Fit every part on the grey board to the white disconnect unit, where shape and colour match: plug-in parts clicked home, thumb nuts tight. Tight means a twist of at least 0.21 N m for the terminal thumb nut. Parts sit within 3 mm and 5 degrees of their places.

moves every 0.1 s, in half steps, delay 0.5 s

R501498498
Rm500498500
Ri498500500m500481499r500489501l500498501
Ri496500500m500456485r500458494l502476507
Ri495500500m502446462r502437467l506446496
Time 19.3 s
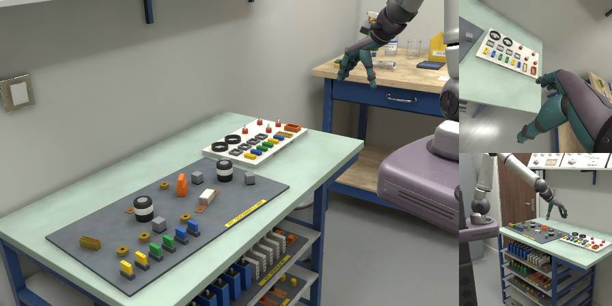C524 R587591574500600500440500580096t515488623i521606624m504606625r487607622l472604602e607485484

Rm502461457r503451448l507440468
Ri498500500m502484471r502479458l505464455
Rl501490466
Rm500499494l500501485
Rm500500495r500500498
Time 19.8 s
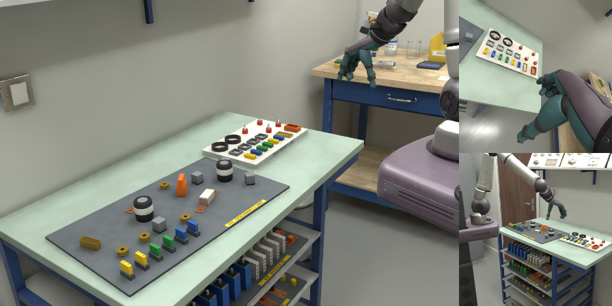C524 R587591574500600500440500580085t515488623i518605624m504570616r487575619l473587608e607485484

Rr500500498l500501497 B504498503
Rr500500498 B513494512
Rr500500498 B526489523
B539483534
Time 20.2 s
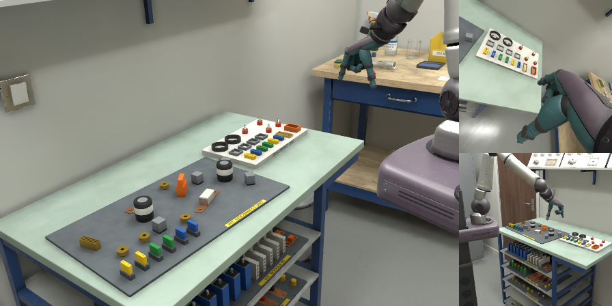C524 R587591574500600500440500580072t515488623i515605624m506544579r490539570l479538564e607485484

Rr500501499l501500500 B549479542
Rr500501499 B555477548
B557477550
B555478549
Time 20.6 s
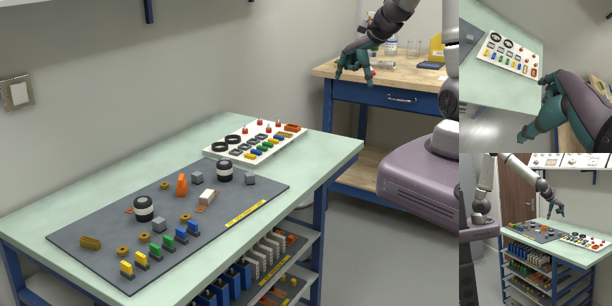C524 R584590575500600500438500579072t515488623i515606624m506544574r490539568l478539560e606485486

B551480544
B543482538
R503498495 B532486529
B519492518
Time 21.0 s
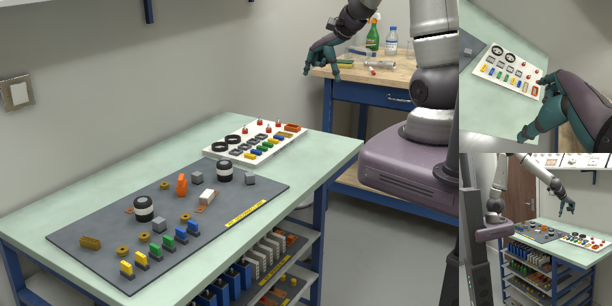C524 R561591593500600500429500570072t515488623i515606624m506544574r490540567l479539559e596485504

hold
hold
hold
hold
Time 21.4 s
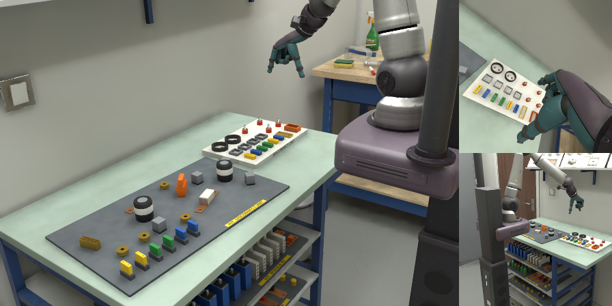C524 R537591606500600500420500560072t515488623i515606624m506544574r490540567l479539559e582485522

hold
hold
hold
hold
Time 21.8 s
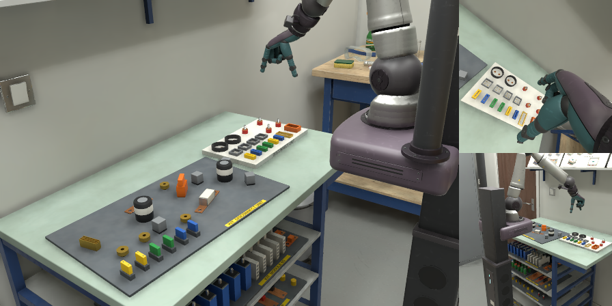C524 R534590606500600500419500559072t515488623i515606624m506544574r490540567l479539559e579485526

R502500499
R502508499e500508500
R502520499e500520500
R502532499e500534500
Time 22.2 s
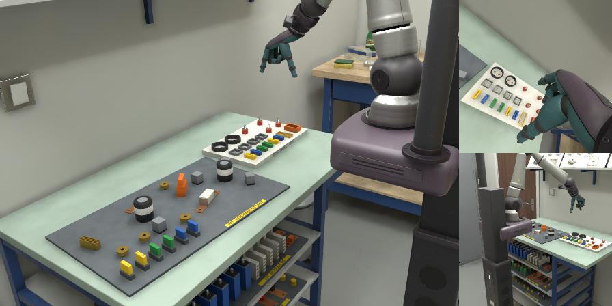C524 R533591606500600500419500559072t515488623i515606624m506544574r490540567l479539559e579485526

R502544499e498544501
R502556499e498550507
R503560498e498552507
R504556499e500550503
R503550500e500550500
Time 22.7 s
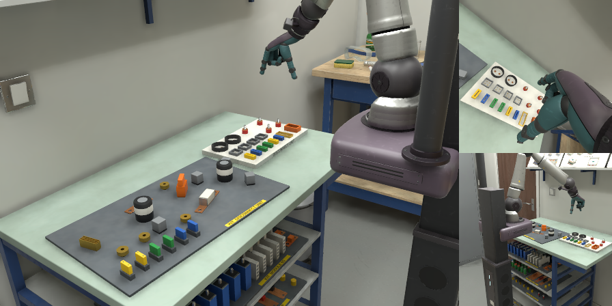C524 R533593606500600500419500559072t515488623i515606624m506544574r490540567l479539559e579487526

R502548499e500550500
R502546499e502550499
R502546499e502550499
R502548499e502550499
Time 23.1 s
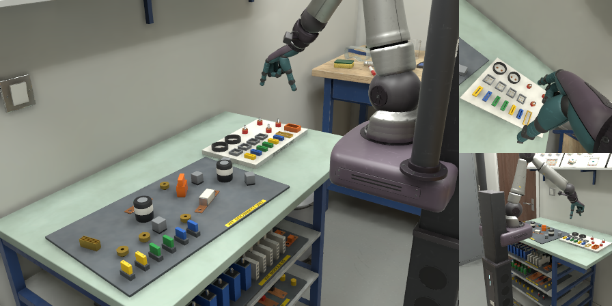C524 R533603606500600500419500559072t515488623i515606624m506544574r490540567l479539559e579495527

R502548499e500550500
R502548499e500550500
R502550499e500550500
R502550499e500550500
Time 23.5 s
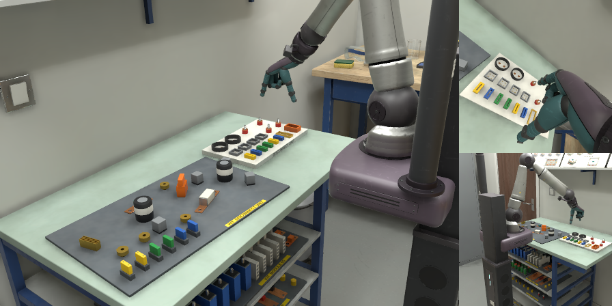C524 R533612606500600500419500559072t515488623i515606624m506544574r490540567l479539559e578504527

R503550498e500550500
R503548498e499550498
R502544499e500550497
R502536499e502548493
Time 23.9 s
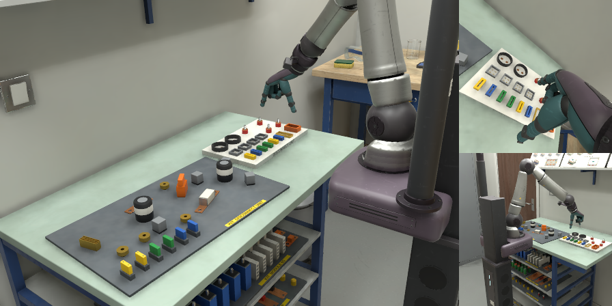C524 R533621606500600500419500559072t515488623i515606624m506544574r490540567l479539559e579513527

R503522500e502534493
Re502518496
hold
hold
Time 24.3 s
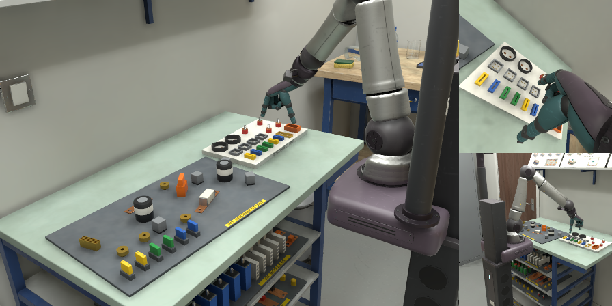C524 R533630606500600500419500559072t515488623i515606624m506544574r490540567l479539559e579522527

R483496491
R462494484500502500500t500505501i500495501
R437492470t500512502i500489502
R421492462500504500500t500514501i500486501
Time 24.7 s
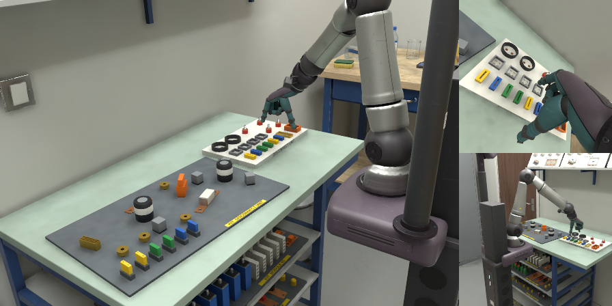C524 R533634606500600500419500559072t515488623i515606624m506544574r490540567l479539559e579529526

R404494450500504500500t500512500i500487500
R394496440500504500500t500510500i500489500
R389498431501504502500t500512500i500488500
R390498426501506502500t500512500i500488500
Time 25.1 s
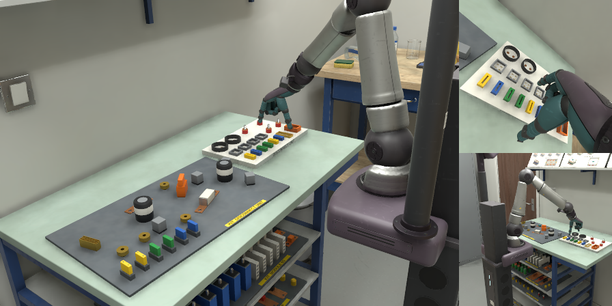C524 R529633605500600500420500559067t515491624i515602625m506544574r490540567l479539559e579528525

R395500419t500510500i500490500
R399500414500506500500t500508500i500495500
R404500407t500502499i500495499r500500499
R407498405500506500500t501516497i502481496m500500498r500500497l500500498
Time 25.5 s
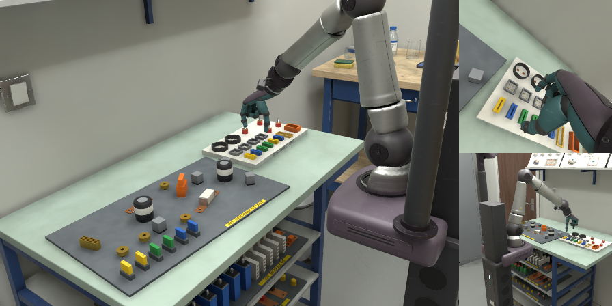C524 R512632596501600500421501561042t515507625i515585625m506544574r490540567l479539559e575528522

R412500401501506502500t500504499i500495499m501500500r500500499l500499500e449518423
R418504399t501515497i501488497m500500498r500501498l500500499e451522419
R429512404501504502500t499493501i498510502m500500501r500500501l500500501
R441520414500504500500
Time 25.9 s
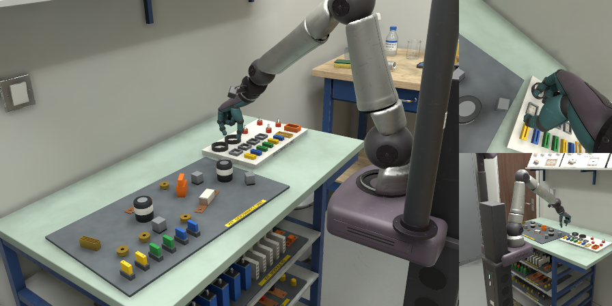C524 R493632582501600500423501564024t515520625i515574625m506544574r490540567l479539559e567529515

R460530435
R475534454498502501500r500500501
R489528476498502501500
Ri500501500
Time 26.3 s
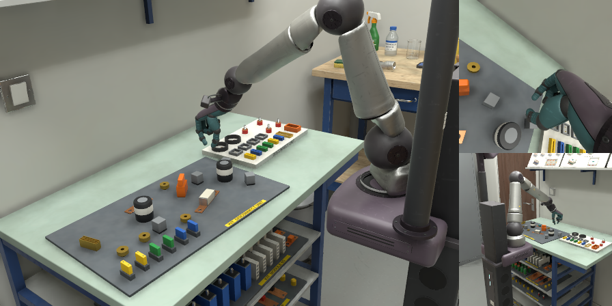C524 R477633564500600501425500566006t516531622i516560623m506544573r490540564l479539558e558532503

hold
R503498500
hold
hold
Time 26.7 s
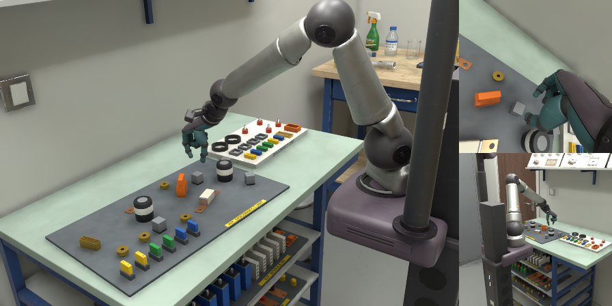C524 R469638553500600500426500567021t515521624i515572625m506544574r490540566l479539559e551537493

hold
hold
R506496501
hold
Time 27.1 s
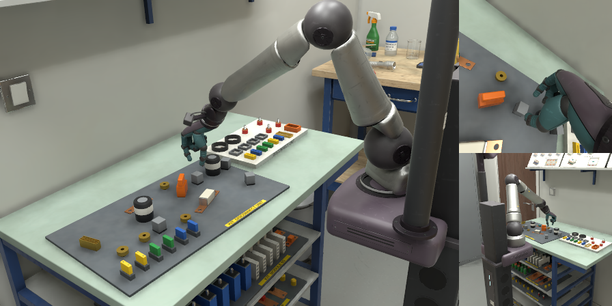C524 R469639552500600500426500568022t515521624i515572625m506544574r490540566l479539559e550537492

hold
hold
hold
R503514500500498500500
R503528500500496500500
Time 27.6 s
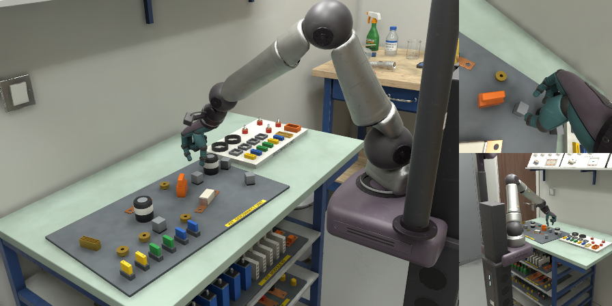C524 R469639552500600500426500568022t515521624i515572625m506544574r490540566l479539559e550537492

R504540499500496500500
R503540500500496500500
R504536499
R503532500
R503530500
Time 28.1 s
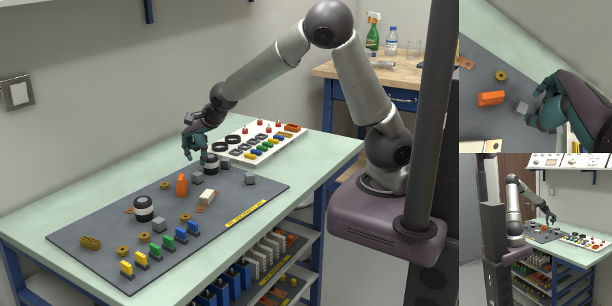C524 R469639552500600500426500567022t515521624i515572625m506544574r490540566l479539559e550537493

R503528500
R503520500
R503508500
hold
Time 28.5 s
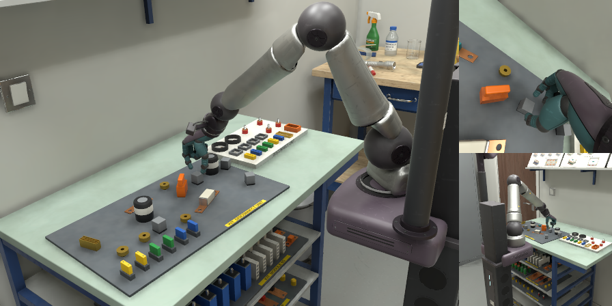C524 R469647552500600500425500566022t515521624i515572625m506544574r490540566l479539559e547539495

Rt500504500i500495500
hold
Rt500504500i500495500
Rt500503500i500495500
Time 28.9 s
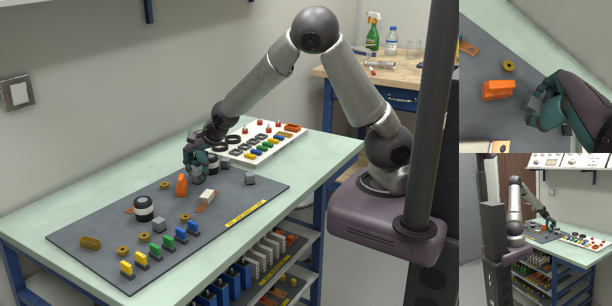C524 R470652552501600500424500566022t515521624i515572625m506544574r490540566l479539559e544540496

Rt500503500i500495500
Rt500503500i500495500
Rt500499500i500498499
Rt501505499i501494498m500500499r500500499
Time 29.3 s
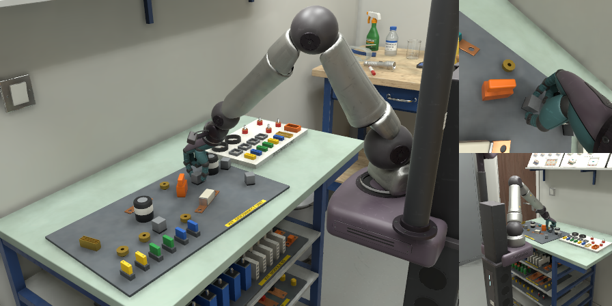C524 R470652552500600500425500566018t515524624i515569625m506544574r490540566l479539559e544541496

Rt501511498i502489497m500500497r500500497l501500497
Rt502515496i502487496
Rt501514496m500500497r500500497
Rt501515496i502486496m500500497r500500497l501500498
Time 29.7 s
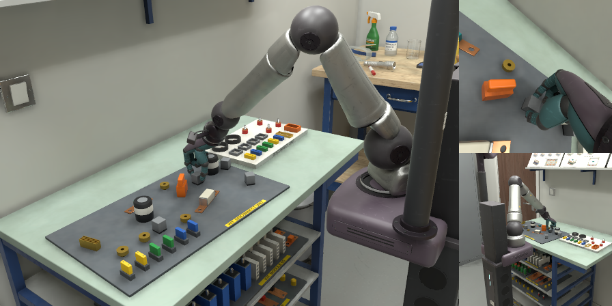C524 R470652552500600500425500566013t515526624i515565626m506544574r490540566l479539559e544541496

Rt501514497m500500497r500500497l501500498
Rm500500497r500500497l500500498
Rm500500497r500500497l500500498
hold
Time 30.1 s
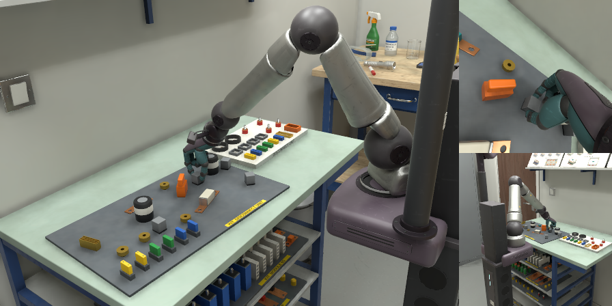C524 R470652552500600500425500566012t515527624i516563625m506544572r490540564l479539557e544541496

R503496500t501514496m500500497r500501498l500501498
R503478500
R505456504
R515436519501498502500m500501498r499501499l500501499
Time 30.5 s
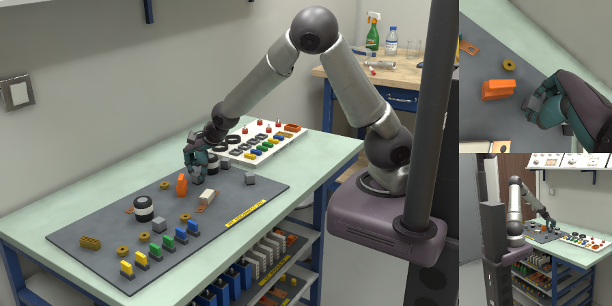C524 R470652552500600500425500566011t515527624i516563625m507544568r490540560l479539555e544541496

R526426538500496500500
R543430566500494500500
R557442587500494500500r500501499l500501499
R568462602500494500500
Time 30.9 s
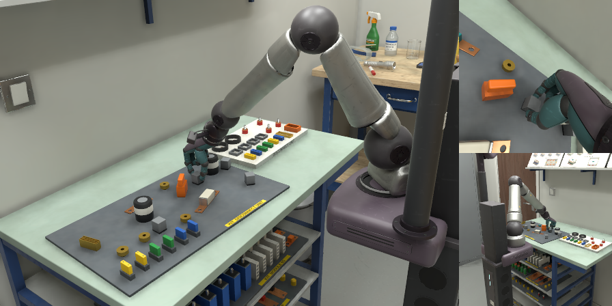C524 R470651552500600500425500566011t515527624i516563625m507544564r490540558l479540552e544540496

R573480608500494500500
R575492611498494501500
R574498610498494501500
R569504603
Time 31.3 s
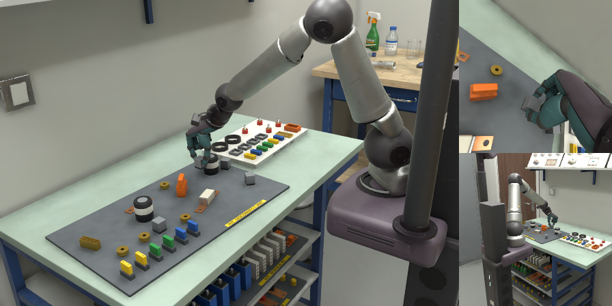C524 R473640558500600500423500564012t515527624i516563625m507545563r490541557l478541551e553535500

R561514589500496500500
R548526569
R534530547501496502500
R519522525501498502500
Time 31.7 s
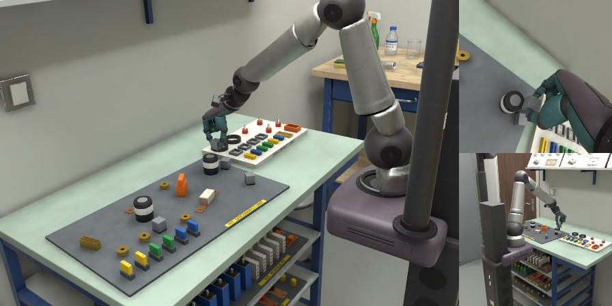C524 R485635576500600500421500561012t515527624i516563625m507545563r490542556l478542551e562531514

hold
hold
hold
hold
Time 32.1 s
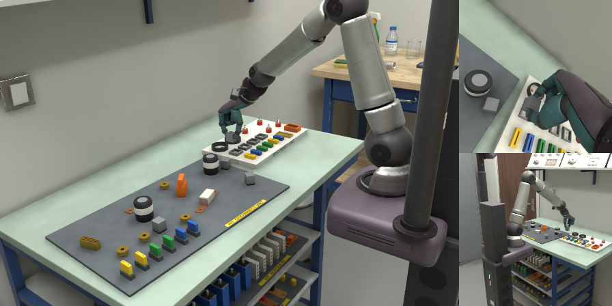C524 R496637593500600499419501559012t515527624i516563625m507545563r490542556l478542551e566532527

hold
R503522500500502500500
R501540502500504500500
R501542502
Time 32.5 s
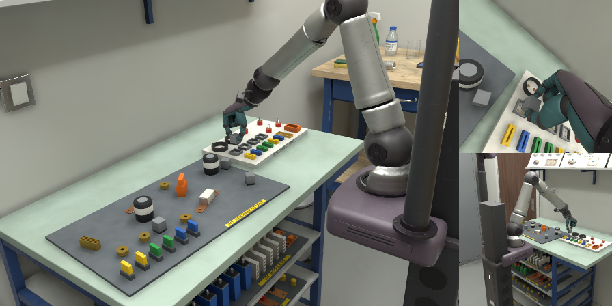C524 R498640596500600500419500558012t515527624i516563625m507545563r490542556l478542551e567533531

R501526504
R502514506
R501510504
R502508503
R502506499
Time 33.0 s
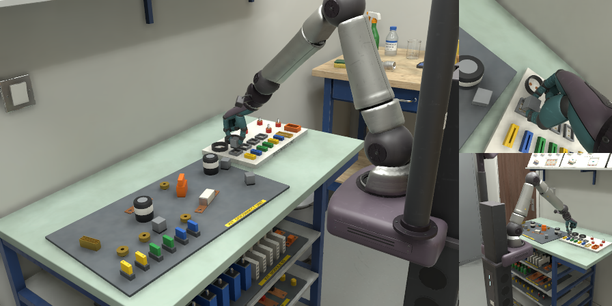C524 R498645596500600500420500559012t515527624i516563625m507545563r490542556l478542551e566534533

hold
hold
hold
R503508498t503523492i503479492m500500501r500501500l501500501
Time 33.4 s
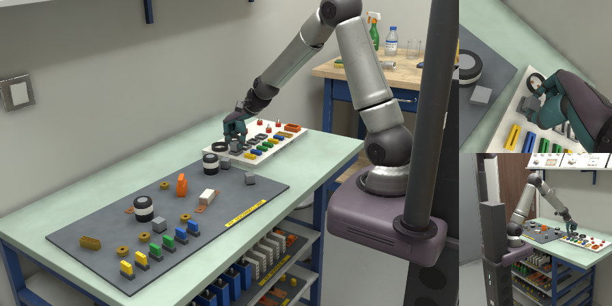C524 R498648597500600500420500560012t515527624i516563625m507545562r490542556l478542551e565535536

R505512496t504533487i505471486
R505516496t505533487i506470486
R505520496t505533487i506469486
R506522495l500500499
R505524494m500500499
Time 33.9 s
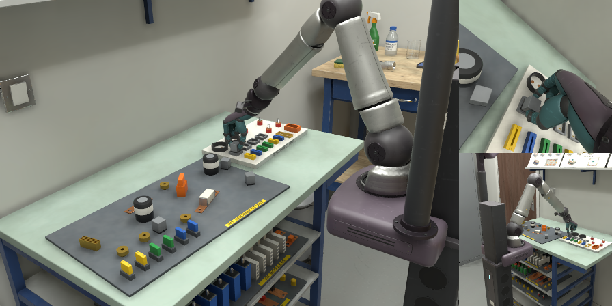C524 R498648597500600500420500560012t515527624i516562625m507545562r490542556l478542551e565535537

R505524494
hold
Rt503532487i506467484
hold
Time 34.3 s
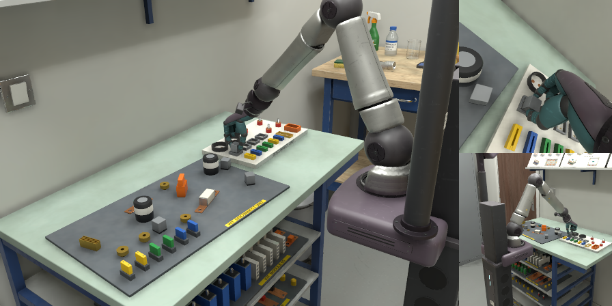C524 R498649597499600500420499560011t515528624i515562625m507545563r490543556l479542551e566536538

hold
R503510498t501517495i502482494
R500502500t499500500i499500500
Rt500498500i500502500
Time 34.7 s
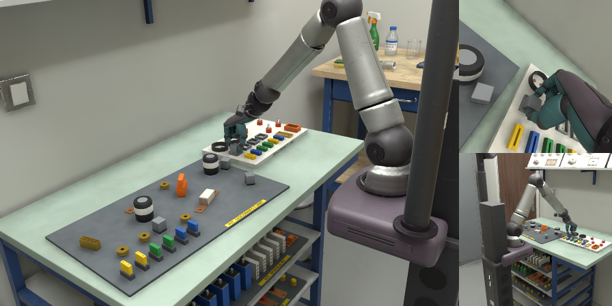C524 R498650597499600501420499560010t516529624i516563625m507545562r490543556l478542551e566536539

R500502500t500496500i500504500
Rt500495500i500507500m500500502r500499502l500499501
Rt500495500i500507500m500499507r500499504l501497503
Rt500498501i500503500m500498508l500499504
Rm500499507r500499506l500499503
Rt500501500m499500505r500499505l500499505
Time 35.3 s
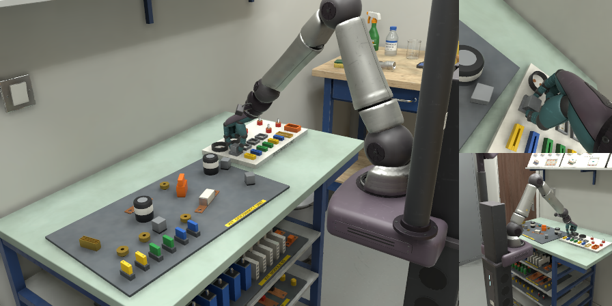C524 R498650597500600500420500560013t515527624i515565626m507545562r490543556l478542551e565536538

R503488500r500499505e492496486
R503468500r500500502l501500504e494490469
R500450487500506500500m500500501r500500501e492482443
R498442464500516500500
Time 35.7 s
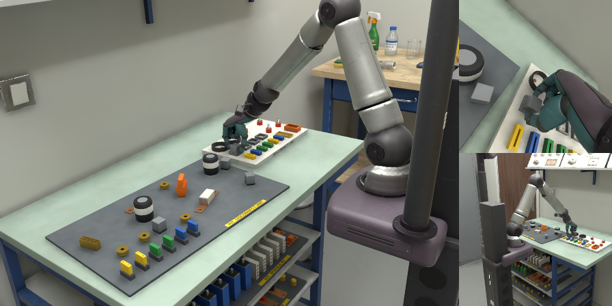C524 R498650597500600500420500560021t515521624i515572626m507543569r490542560l478540553e565536538

R498450441500524500500t500499500i500501500
R500466427500528500500e484482394
R502482423500530500500e485490398
R505492421502532499500e486496400
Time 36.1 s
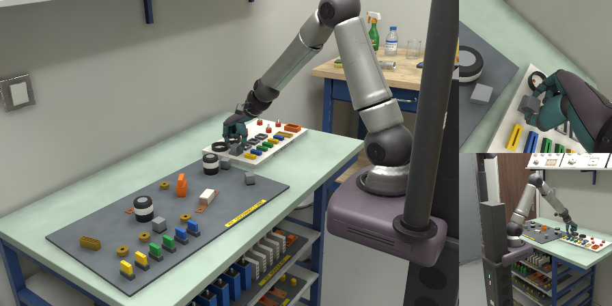C524 R498649597500600500420500560020t515523624i515571626m506543573r490540565l478539559e565535536

R509496420500532500500e491500399
R512498417500532500500e494504396
R517498417499532498500e498508396
R523500415499534498500e507512394
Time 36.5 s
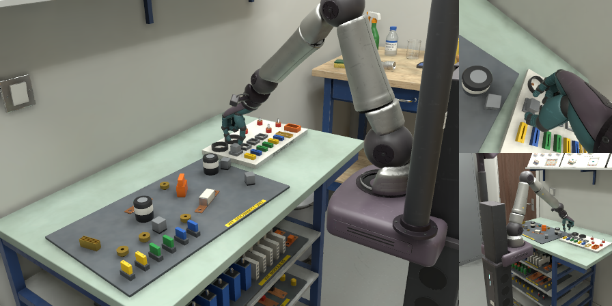C524 R497640589500600500428500569021t515522624i515572626m506543574r490540566l479539560e563531520

R530502411500536500500e515514395
R536508409500538500500e518520393
R540512414500538500500e515526395
R535522430500534500500e506530410
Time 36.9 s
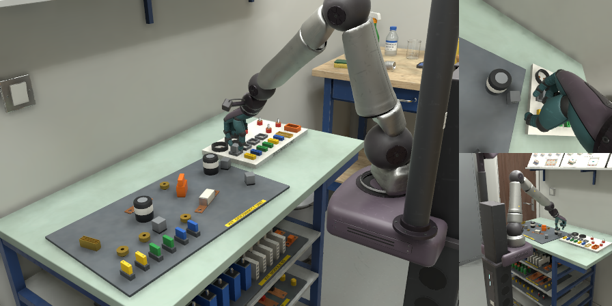C524 R499639574500600500442500582021t515522624i515572626m506543574r490540566l479539560e562531502

R528526451500526500500
R518520474500516500500
hold
hold
